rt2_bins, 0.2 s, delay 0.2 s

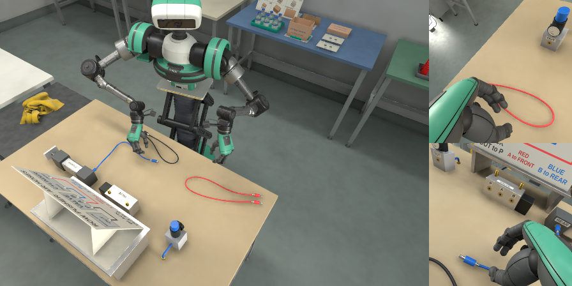R 412 -51 84, 2 31 -95, 100 -9 -1, 25, tips 15 27 124, 24 67 125, 6 67 125, -10 40 66, -22 39 60. L 428 332 207, -2 -43 -90, -63 -70 34, 24, tips 15 -27 125, 24 -66 125, 6 -67 125, -10 -40 66, -21 -39 60. Base. Camera 1195 549 1184, -64 -18 -74, -32 95 4

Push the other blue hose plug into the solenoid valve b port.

0 129 133 123 123 128 128 188 128 128 128 128 128 128 128 128 128 128 128 128 128 128 128 128 128 128 128 128 128 190 128 128 128 128 128 128 128 128 128 128 128 128 128 128 128 128 128 128
